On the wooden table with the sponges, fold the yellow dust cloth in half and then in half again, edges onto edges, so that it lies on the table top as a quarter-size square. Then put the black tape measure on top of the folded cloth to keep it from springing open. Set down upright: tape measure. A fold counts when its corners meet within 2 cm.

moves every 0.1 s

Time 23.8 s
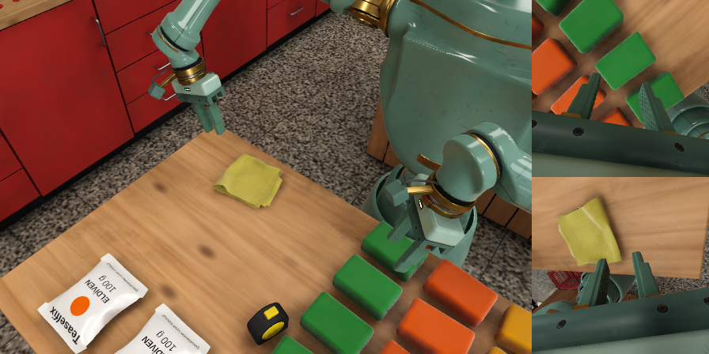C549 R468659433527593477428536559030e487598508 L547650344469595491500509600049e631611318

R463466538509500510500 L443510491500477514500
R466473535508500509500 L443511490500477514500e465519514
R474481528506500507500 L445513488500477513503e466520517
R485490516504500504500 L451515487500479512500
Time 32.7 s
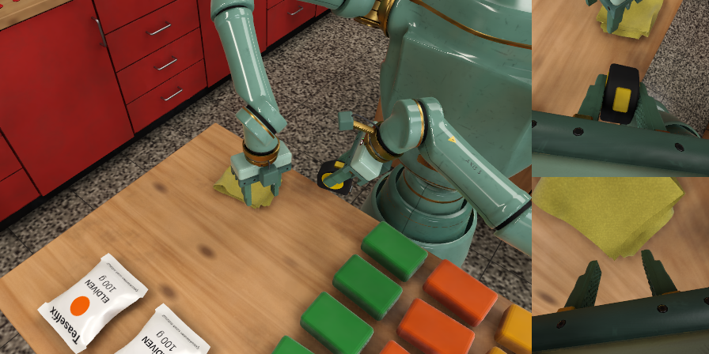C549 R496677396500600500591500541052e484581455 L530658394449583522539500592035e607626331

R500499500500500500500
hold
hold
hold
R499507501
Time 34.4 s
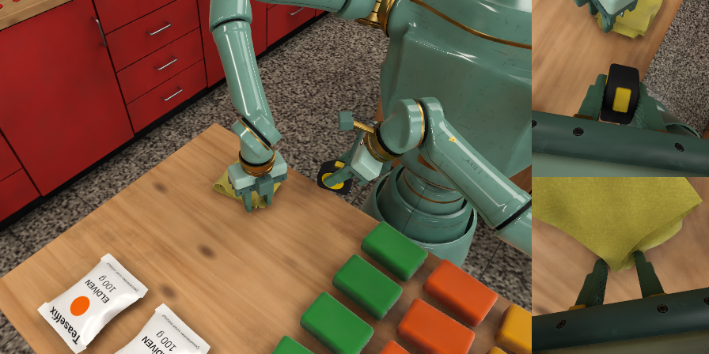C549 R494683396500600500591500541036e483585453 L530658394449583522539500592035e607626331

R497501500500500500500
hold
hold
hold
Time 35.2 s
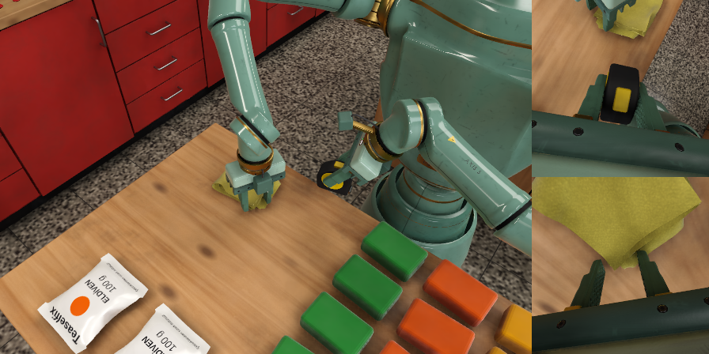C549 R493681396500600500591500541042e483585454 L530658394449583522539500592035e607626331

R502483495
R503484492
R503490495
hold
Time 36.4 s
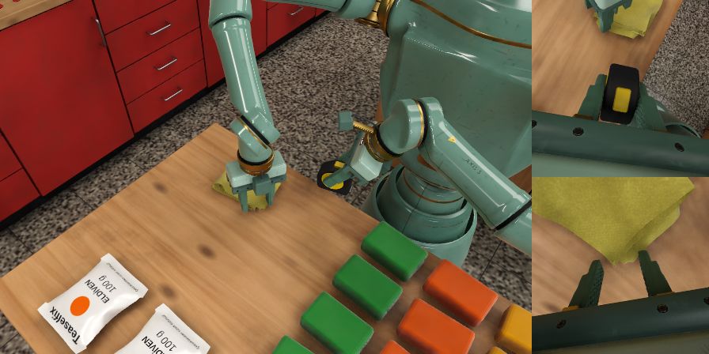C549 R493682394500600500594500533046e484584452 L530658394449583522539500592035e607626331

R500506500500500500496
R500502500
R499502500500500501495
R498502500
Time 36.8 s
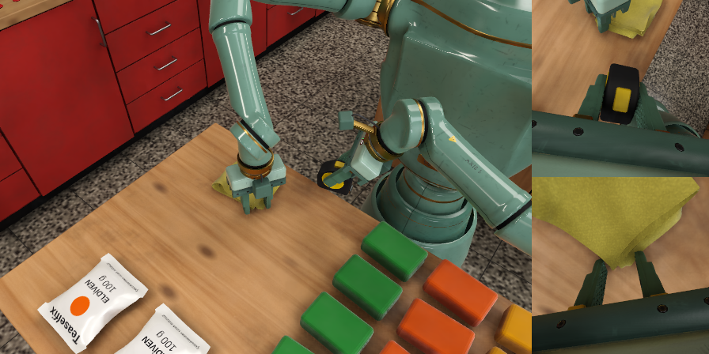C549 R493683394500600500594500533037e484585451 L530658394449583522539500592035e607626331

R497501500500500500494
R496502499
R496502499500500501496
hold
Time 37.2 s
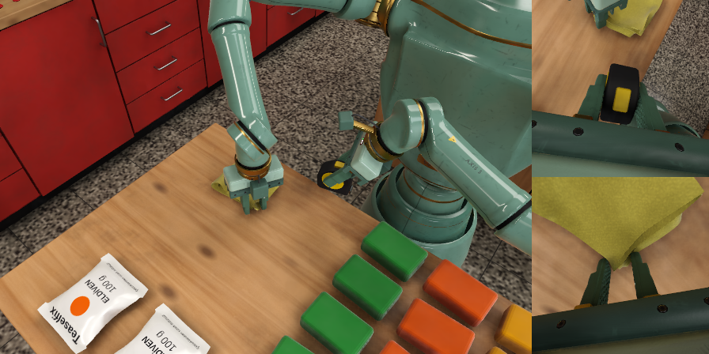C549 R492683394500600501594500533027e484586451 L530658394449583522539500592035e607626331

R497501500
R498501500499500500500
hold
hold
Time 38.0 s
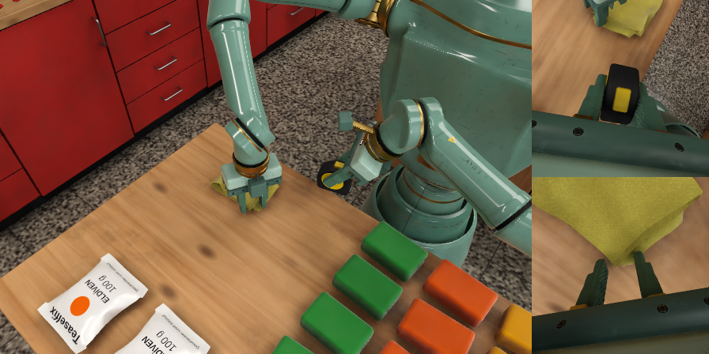C549 R491681394500600500594500533034e484584452 L530658394449583522539500592035e607626331

R497480490e502494499
R496479483
R498487488
R500495496
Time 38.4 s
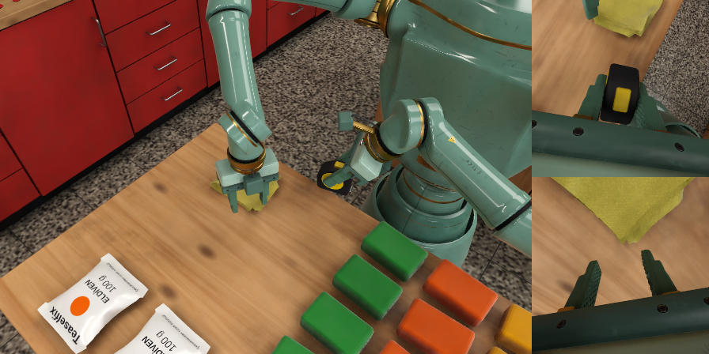C549 R489673389500600500594499533052e485582451 L530658394449583522539500592035e607626331

hold
hold
R489484506500498501500 L494500502
R476468513500495501500 L487500505
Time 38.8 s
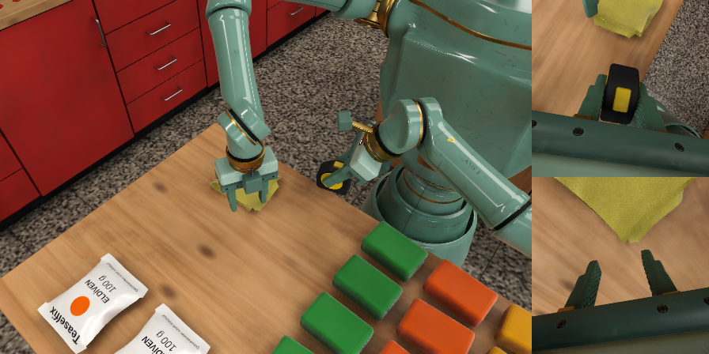C549 R487670389500600500594500534052e485580453 L528658394449583522539500592035e606626332

R468465522500494500500 L478500510
R463469529500493500500 L470501512
R460474534500493500500e494503541 L467502513
R459479538501494500500 L467503513
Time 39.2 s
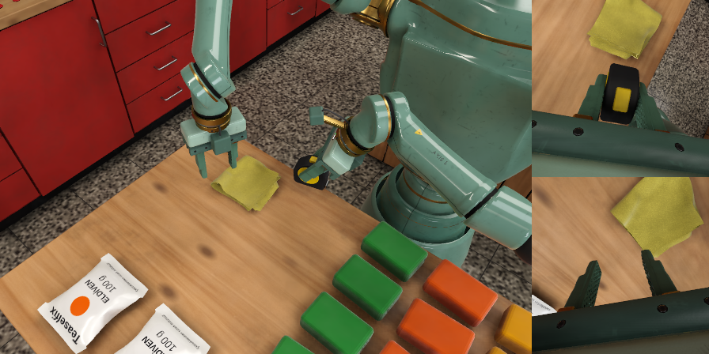C549 R472657401500600499590501544052e483578470 L516659399450584522539500592035e597626339

R460484542501494500500 L467505513
R461487542501493500500 L467507513
R464491539501494500500 L468509512
R469494535501495500500 L469511512
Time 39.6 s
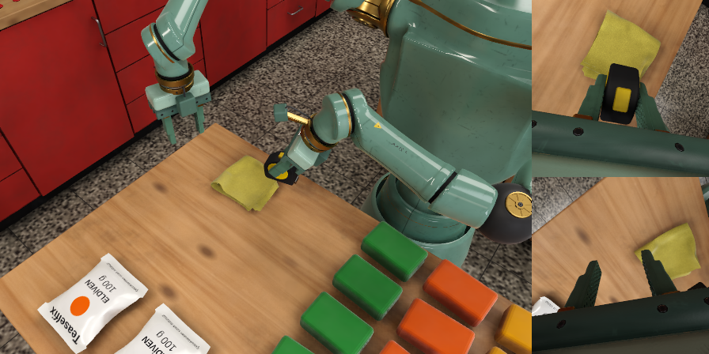C549 R455651420500600500585500552052e483581485 L502663405450584522540500592035e587627351

R477496527501496501500 L471515511
R483497520501497501500 L473519511
R491498511 L479520508
L486518505
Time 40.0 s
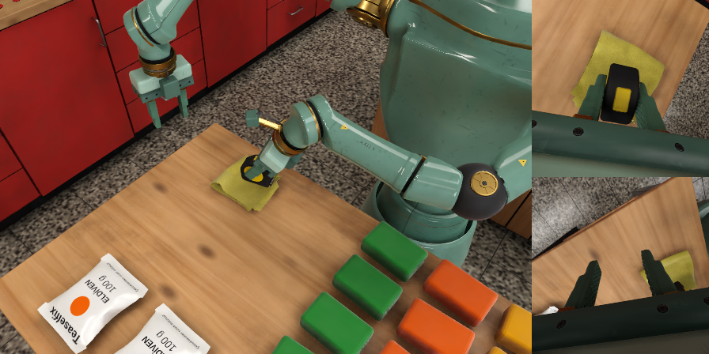C549 R447649429500600500583500556052e483583490 L490671410450584522540500592035e581630363

L491515503
L496510502
L499505502500500501500
L500502500
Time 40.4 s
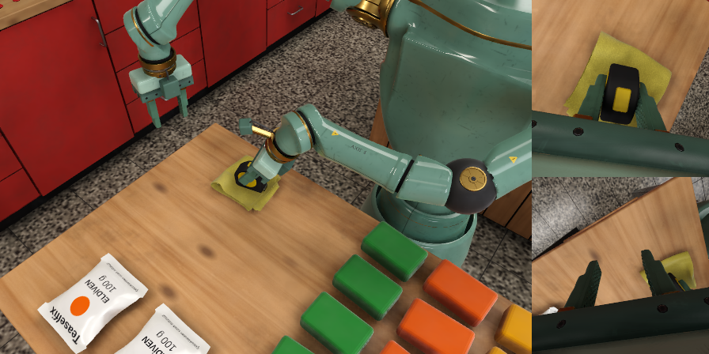C549 R447649429500600500583500556052e483583490 L487676411449583522539500592035e580632367

hold
hold
R500500501
hold
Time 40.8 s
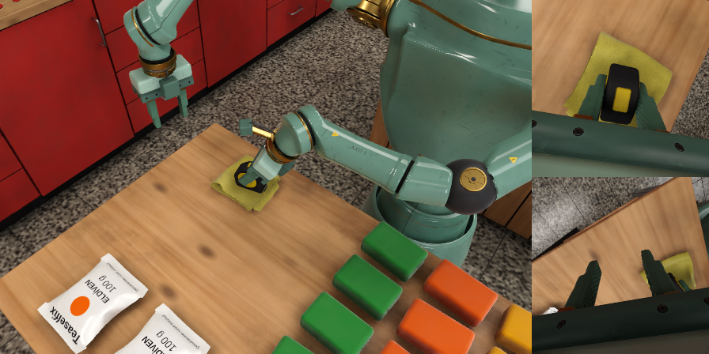C549 R447650429500600500583500556052e483583490 L487677411449583522539500592035e580632367

hold
R501499500
hold
R501498500
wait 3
L500501501
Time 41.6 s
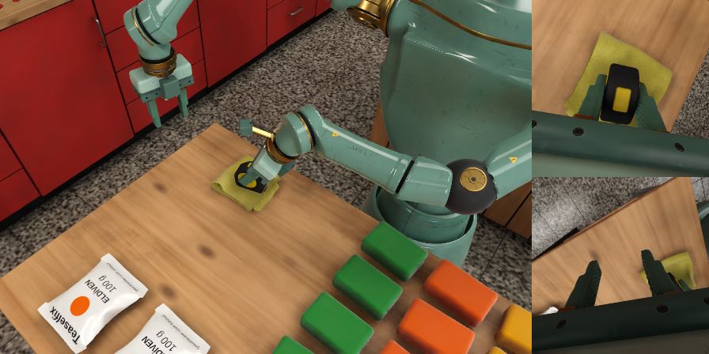C549 R447649429500600500583500556052e483583490 L487677411449583522539500592035e580632367

L500502501
L501502500
hold
hold
L500502500500500500525
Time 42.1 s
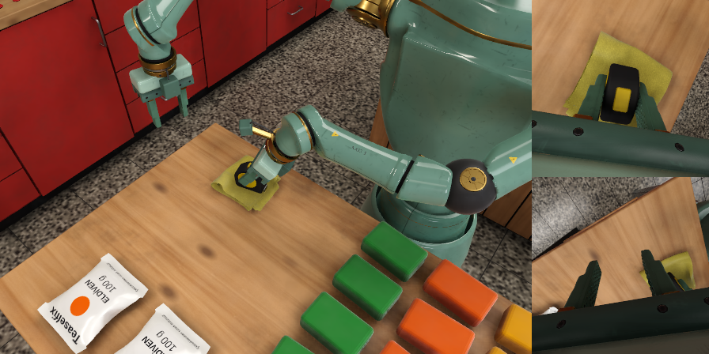C549 R447649429500600500583500556052e483583490 L487677411449583522540500592035e580632367

hold
hold
R501499500
L502498500
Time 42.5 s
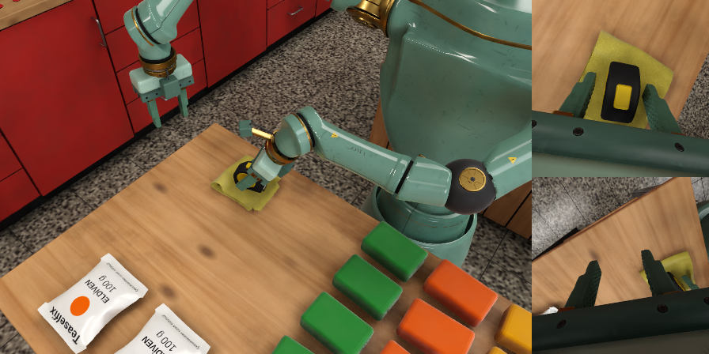C549 R448649429500600500583500556052e483583490 L487677411449583522540500592060e580632367

L508490498
L514480495
L521471492
L527467489
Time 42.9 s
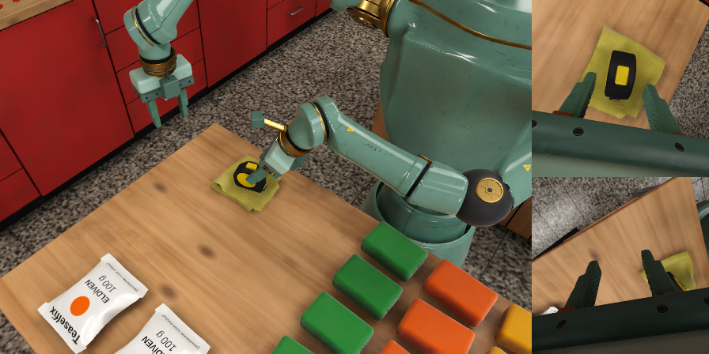C549 R447649429500600500583500556052e483583490 L494668408449583522539500592060e583630359

L531466488
L532467488
L529472489
L526477490
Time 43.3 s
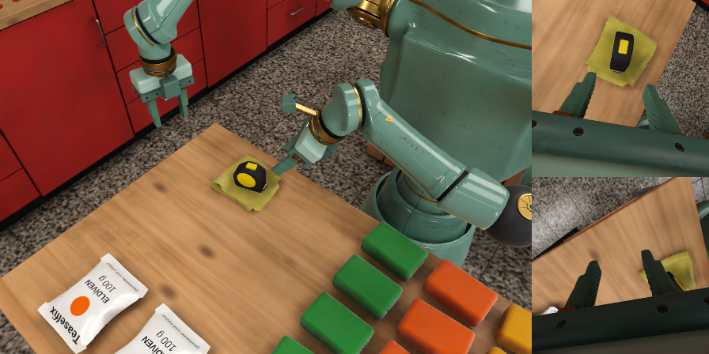C549 R448649429500600500583500556052e483583490 L507655402448583522539500592060e589625346

L521482492
L515487494
L508493497
L503497499
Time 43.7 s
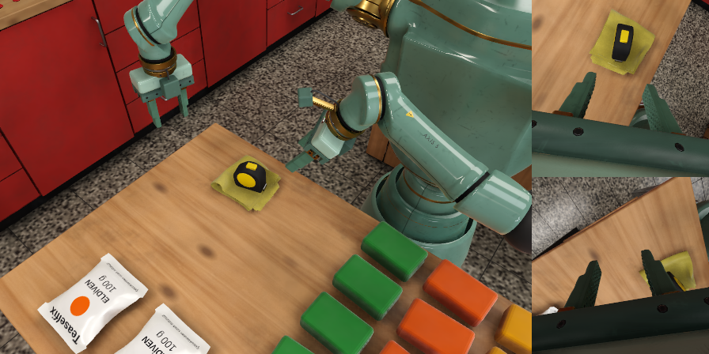C549 R448649429500600500583500556052e483583490 L512650400449583522539500592060e593621341

hold
hold
hold
hold
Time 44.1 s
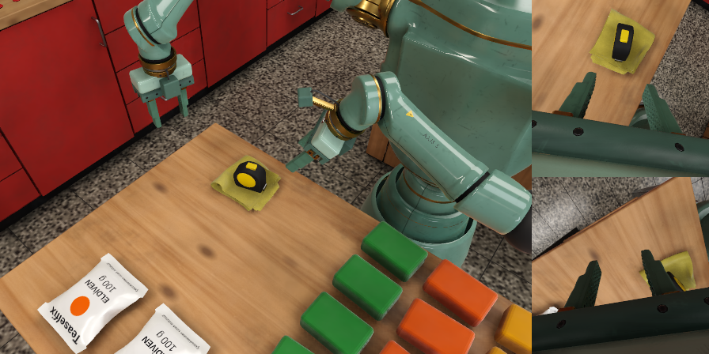C549 R448649429500600500583500556052e483583490 L512650400449583522539500592060e593621341

hold
hold
hold
hold
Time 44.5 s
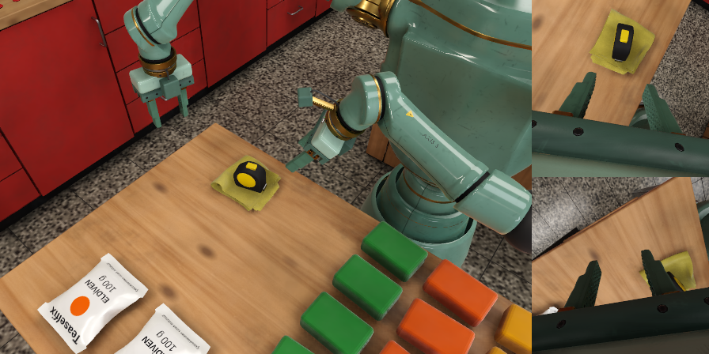C549 R448649429500600500583500556052e483583490 L512650400449583522539500592060e593621341

done
